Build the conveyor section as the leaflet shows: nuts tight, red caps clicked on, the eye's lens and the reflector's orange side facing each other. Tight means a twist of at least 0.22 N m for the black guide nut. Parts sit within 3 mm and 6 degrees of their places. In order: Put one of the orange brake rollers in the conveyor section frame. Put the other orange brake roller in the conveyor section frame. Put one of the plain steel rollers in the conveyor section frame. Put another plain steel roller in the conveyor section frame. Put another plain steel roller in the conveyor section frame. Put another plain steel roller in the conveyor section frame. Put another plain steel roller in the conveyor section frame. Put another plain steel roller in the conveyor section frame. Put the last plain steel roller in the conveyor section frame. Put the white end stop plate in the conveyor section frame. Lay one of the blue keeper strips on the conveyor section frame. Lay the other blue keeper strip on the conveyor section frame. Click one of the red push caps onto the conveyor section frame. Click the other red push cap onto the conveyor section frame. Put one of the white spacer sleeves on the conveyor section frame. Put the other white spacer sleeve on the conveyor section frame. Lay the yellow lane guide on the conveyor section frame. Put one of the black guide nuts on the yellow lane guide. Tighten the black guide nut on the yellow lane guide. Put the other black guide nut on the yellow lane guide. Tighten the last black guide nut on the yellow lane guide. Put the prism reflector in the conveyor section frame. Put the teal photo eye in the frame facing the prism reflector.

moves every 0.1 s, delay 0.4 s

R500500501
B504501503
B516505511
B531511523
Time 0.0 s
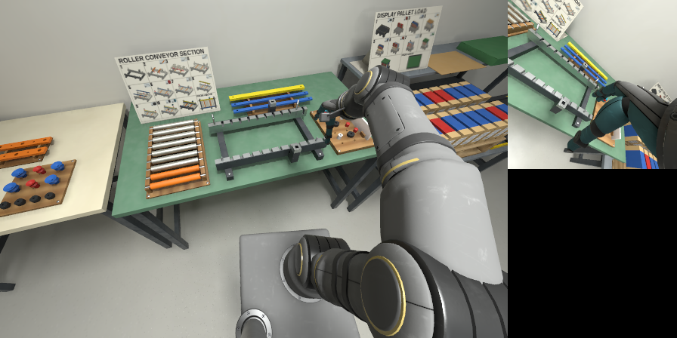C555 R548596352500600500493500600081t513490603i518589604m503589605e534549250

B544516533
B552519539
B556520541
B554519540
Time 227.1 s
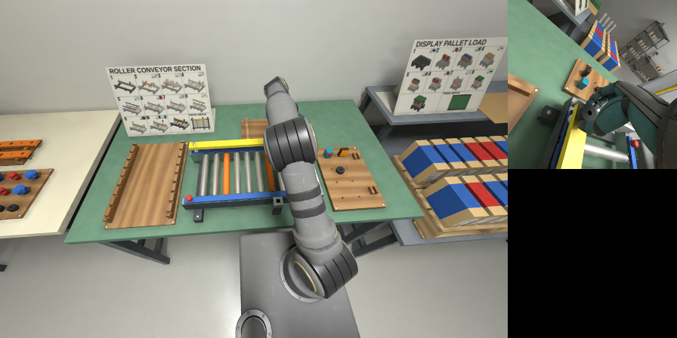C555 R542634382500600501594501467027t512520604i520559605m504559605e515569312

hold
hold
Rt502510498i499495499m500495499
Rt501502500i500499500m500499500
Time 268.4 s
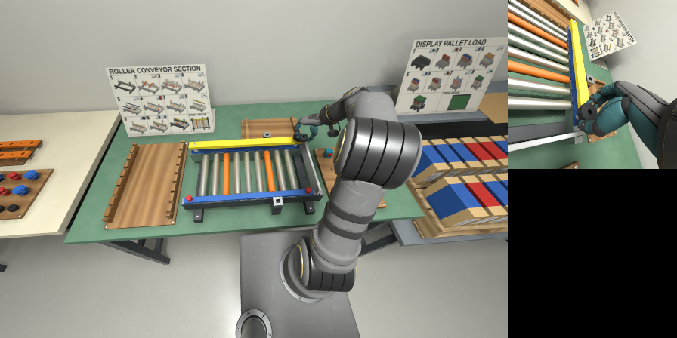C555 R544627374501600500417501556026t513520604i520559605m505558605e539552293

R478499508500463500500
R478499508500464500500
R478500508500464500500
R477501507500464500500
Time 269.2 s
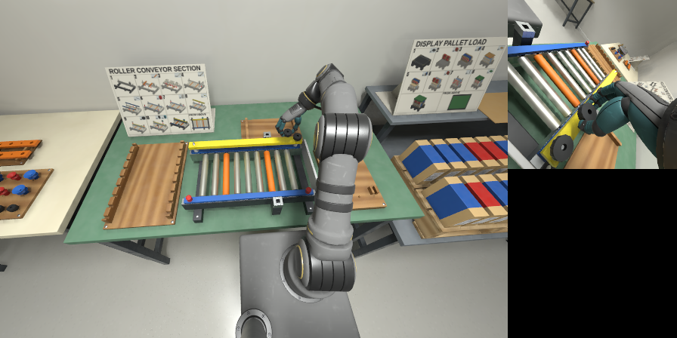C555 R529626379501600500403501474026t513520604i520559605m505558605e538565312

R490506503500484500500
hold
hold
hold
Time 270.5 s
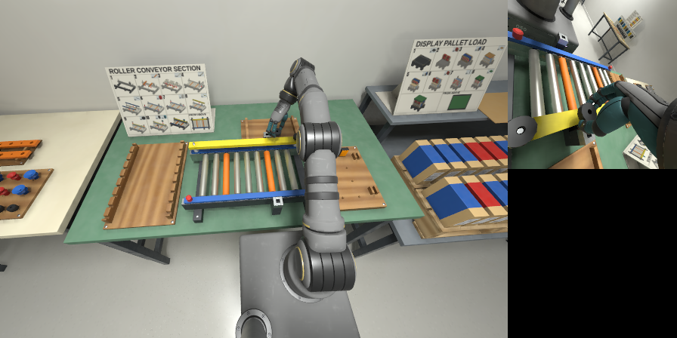C555 R520628382500600500427500431026t513520604i520559605m505558605e535580324

B500544500
B500553500
B499560500
B499566500
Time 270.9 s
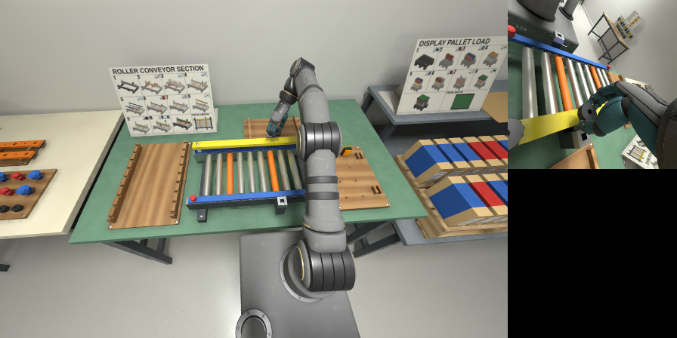C555 R520628382500600500427500431026t513520604i520559605m505558605e536580324

B499569500
B500571500
R501500500 B500570500
B500567499
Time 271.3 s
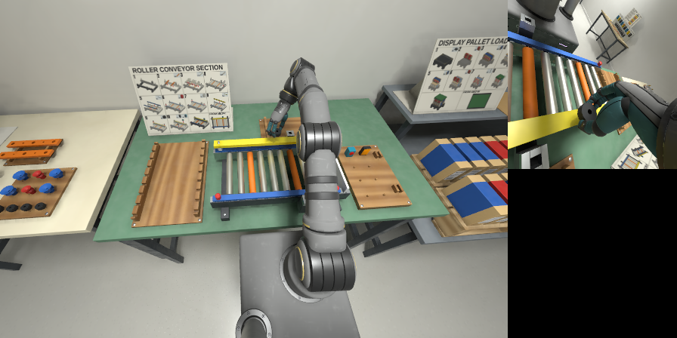C555 R520628382500600500427500431026t513520604i520559605m505558605e534580324

B500562499
B500555500
B499546500
R502499500 B499536500
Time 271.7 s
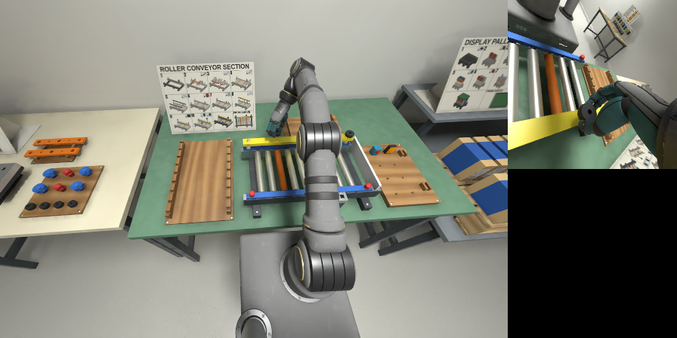C555 R520628382500600500427500431026t513520604i520559605m505558605e538580324

B500525500
B500514500
hold
hold
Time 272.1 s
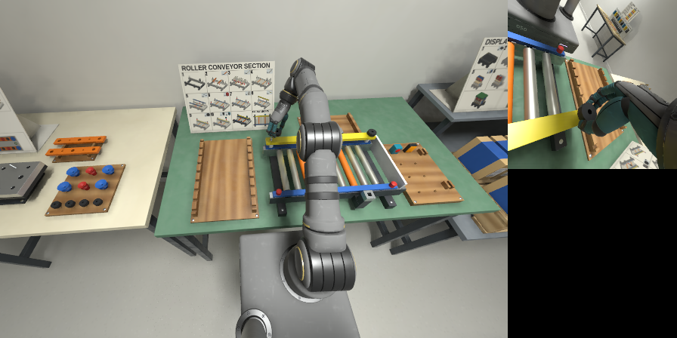C555 R521628382500600500427500431026t513520604i520559605m505558605e537580324

hold
hold
hold
hold
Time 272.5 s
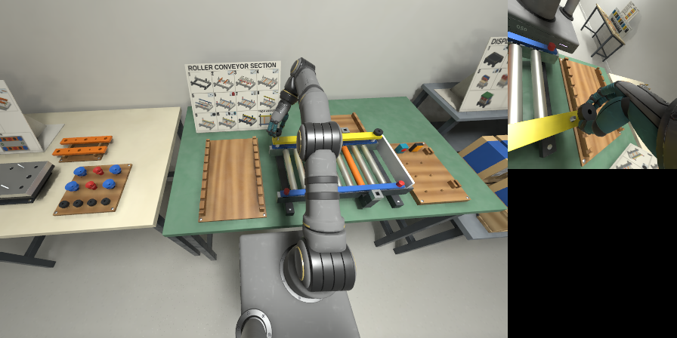C555 R521628382500600500427500431026t513520604i520559605m505558605e535580324

R503506501
R506512501499499501500t502515497i499491498
R506515501
R504513501
R502510500
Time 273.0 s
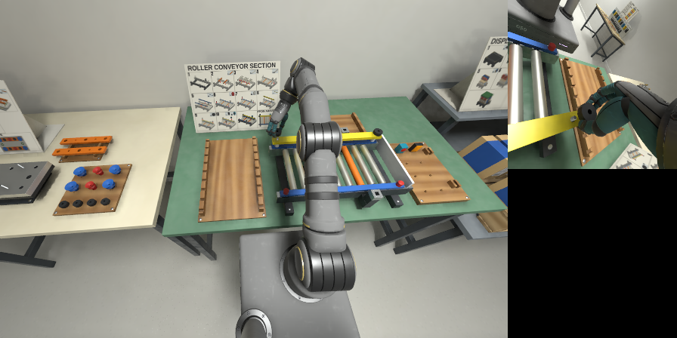C555 R520628382500600500427500431026t513520604i520559605m505558605e535580324

R501508500
hold
hold
hold
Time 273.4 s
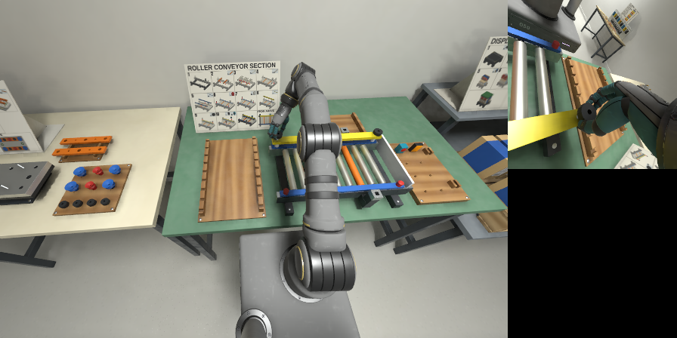C555 R522632382499600499428499431027t513519604i520559605m505558605e535582325

R501500501500516500500
R501500501500534500500
R501500501500553500500
R502500500500564500500
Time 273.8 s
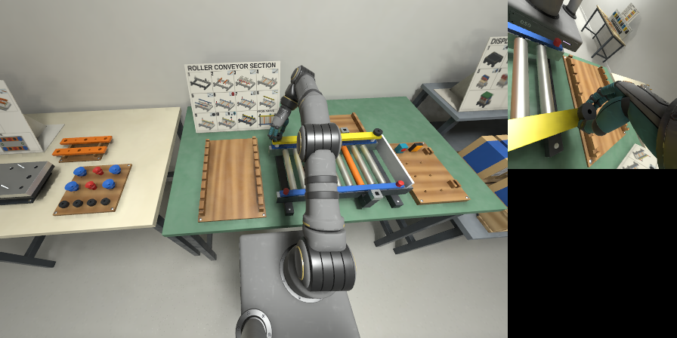C555 R522634382499600499428499431026t513520605i521559605m505558605e536582325

R502500500500570500500
R502500499500572500500
R502500499500572500500e488459448
R502501499500572500500
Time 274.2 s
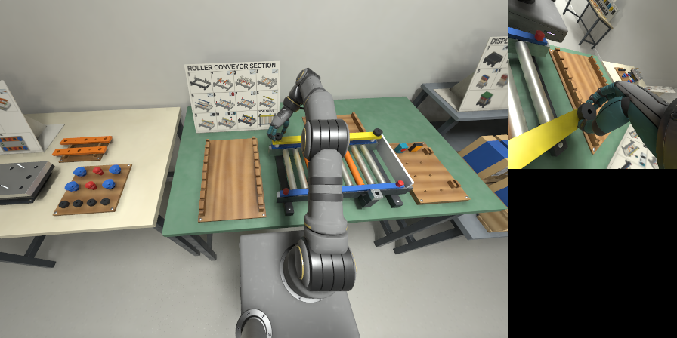C555 R522634382499600500411499455026t513520605i521559605m506558605e537575321

R502501498500571500500
R502501498500569500500
R501501498500562499500
R501501498501554499500
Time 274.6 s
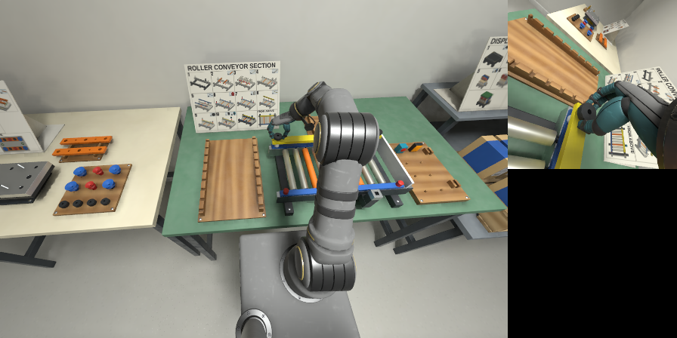C555 R522634382500600500406499534026t513519605i521559605m506558605e536559305

R500501499501547499500
R499502499501544500500
R499502499500545500500
R500502499499553499500e429522495
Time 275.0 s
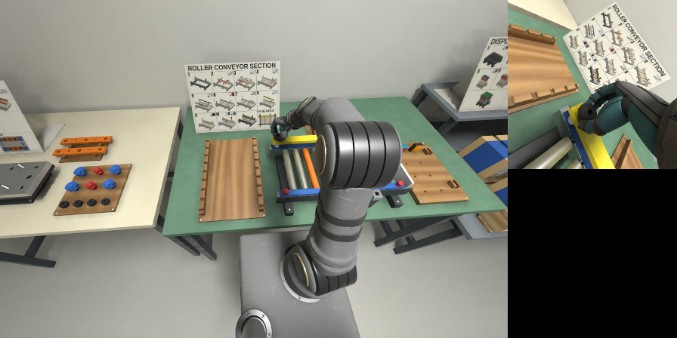C555 R523634382500600500458500591026t513520605i521560605m506558605e531551290

R500501500499562498500
R499500500500569497500
R498499500500572497500
R498500500500572497500
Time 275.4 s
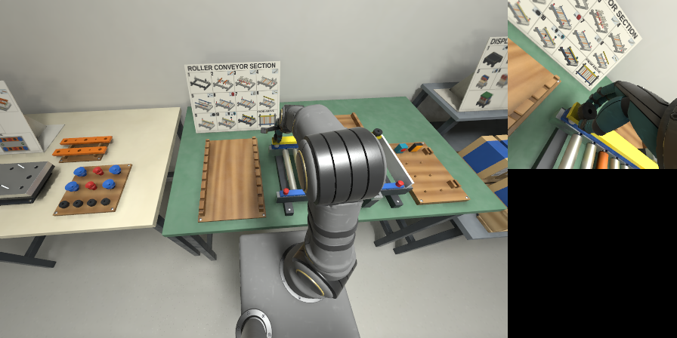C555 R523634381499600500511500599026t513520604i521560605m506559605e522551286

R499501501499573498500
R499501501499573498500
R499501501498571499500
R499501501498564499500
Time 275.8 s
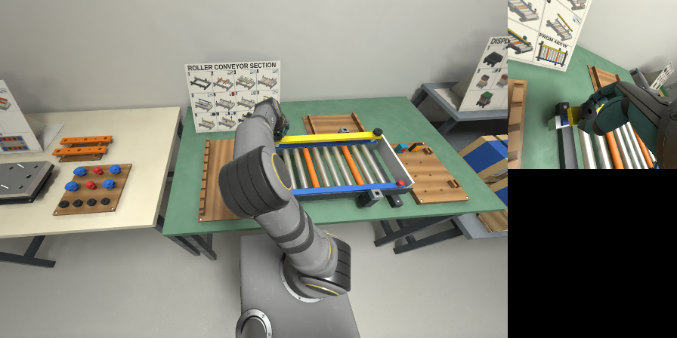C555 R523634381499600500568501574026t513520605i521559605m506558605e497564287

R499501501498553499500
R500501500498535499500t505516496m499493498
R500501500
hold
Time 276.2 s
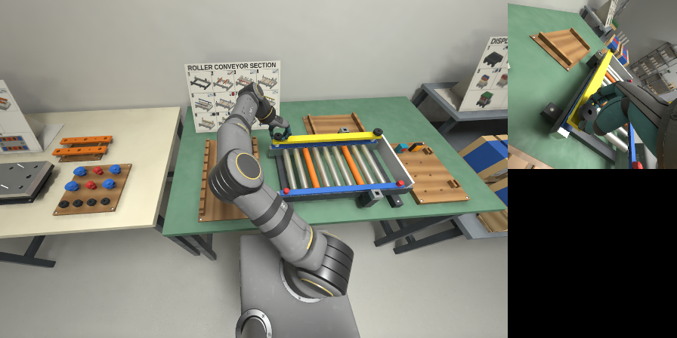C555 R522634381500600501599500489026t511519605i521559605m505558605e490581303

hold
hold
Rt503512497i499493498m500495498
Rt501504500i500498500m500498500
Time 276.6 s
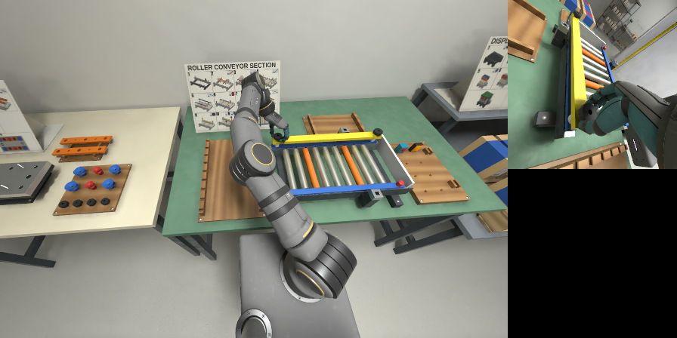C555 R522634381501600500583500444026t511520605i521559605m505558605e498589315

Rt500499500i500501500m500501500
Rt500499500i500501500m500501500
Rt500498500i500502500m500502500
Rt500498500i500502500m500502500
Rt500496500i500503500m500504500
Rm500503500
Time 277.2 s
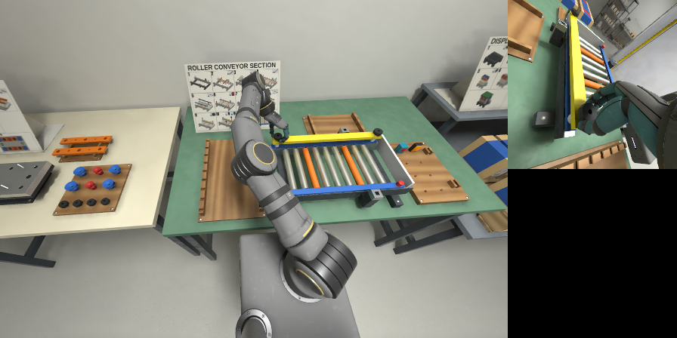C555 R522634381501600500583499444028t512519605i521560605m504559605e498589316

Rt501498500i500501500
Rt501500500i499500500m501501500
R501499500500498500500
R501499500500484500500
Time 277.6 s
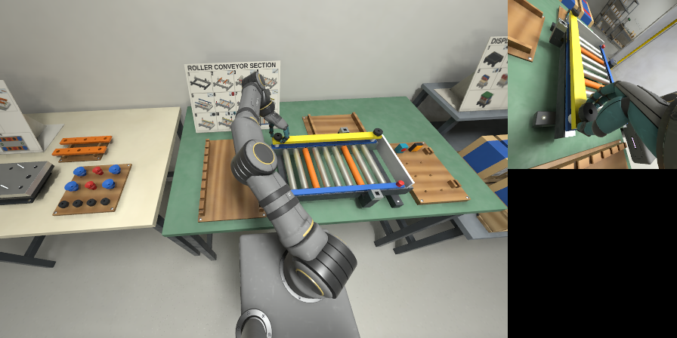C555 R522634381501600499583499444035t512515605i521563605m504562605e498589316

R501499501500468500500
R500499500500449501500
R501498500500438501500e475465446
R501498499500431500500
R502498500501428500500
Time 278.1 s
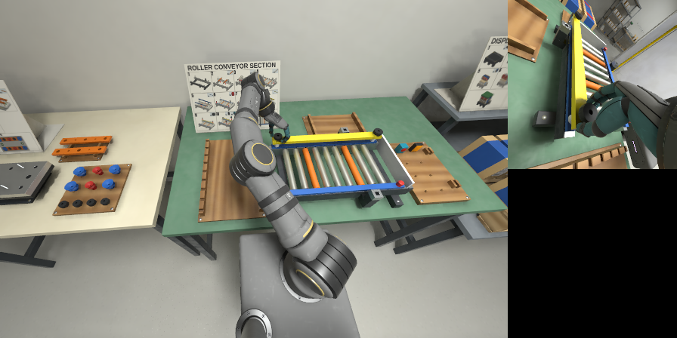C555 R522634381501600499585499447036t513515605i520564605m505564605e498589315

R501498500501427500500
R501499500501427500500
R501500499500428500500
R500501499500429500500
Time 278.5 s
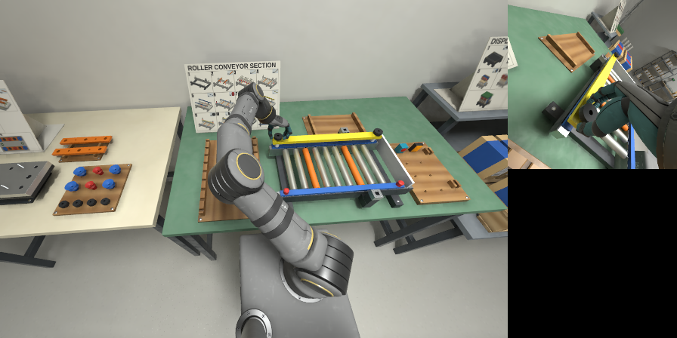C555 R522634382500600499599500517036t513515605i520564605m505564605e490579300

R500500500501436501500
R500497501502443501500
R501495501502449501500
R502494501502451501500
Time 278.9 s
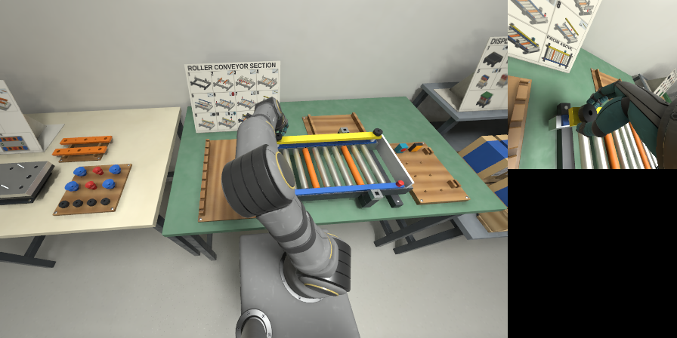C555 R522634381500600498554501584036t513515605i520563605m505564605e500561287

R502495501501448501500
R501496502501441502500
R500497503501434502500
R500498503501430503500
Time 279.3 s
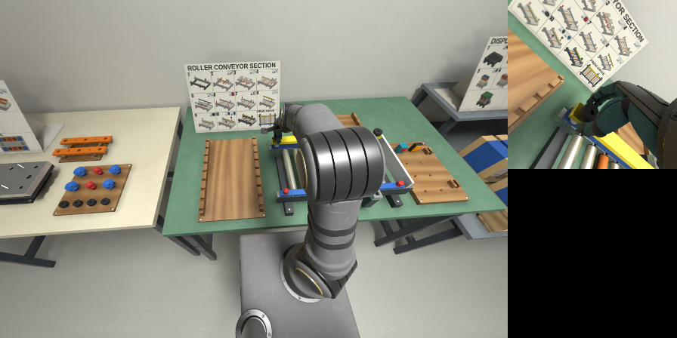C555 R522635381501600498498502600036t513515605i520563605m505564605e524551287

R500498502501428502500e510528549
R501499501500428502500
R501499501500427502500
R501500500499428501500
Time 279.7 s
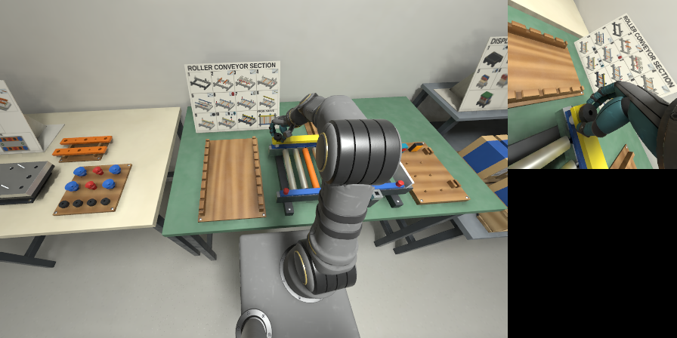C555 R522634381502600499439502579036t513515605i520564605m505564605e533552293

R502500500499431501500
R502500500499439501500
R502500500499453501500
R501500500499472500500
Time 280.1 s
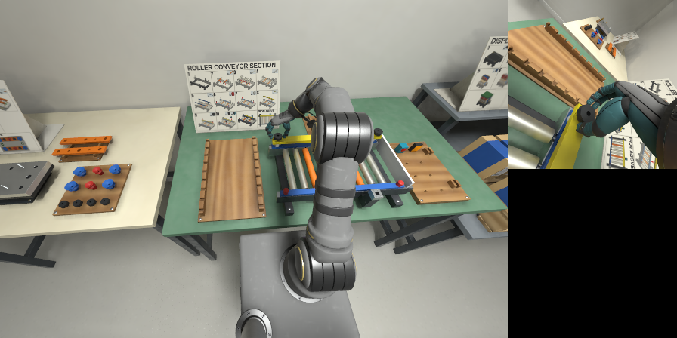C555 R522633382501600501400501498036t513515605i520564605m505564605e536562309

R500500499500487500500
hold
hold
hold
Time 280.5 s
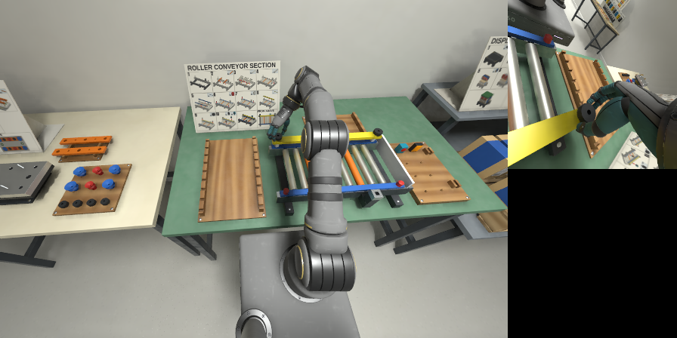C555 R522633382500600500423500437036t513515605i520564605m505564605e537578322

Rt500503500i500498500m500498500
Rt500506500i500495500m500495500
Rm500495500
Rt500506500i500495500m500495500
Rt500503499i500499499m500499499
Rt501509498i500496499m500496499
